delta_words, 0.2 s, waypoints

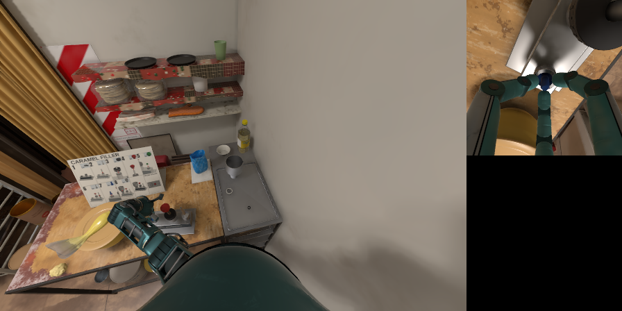R -412 790 293, 0 100 1, 8 1 -100, 19, tips 0 -17 152, 18 11 152, -13 8 152. Base. Head 0 48. Camera 1733, 0 74 67, 100 0 0

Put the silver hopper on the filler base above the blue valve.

R right 0 open 7t500497500i500500500m495503501 B500500499
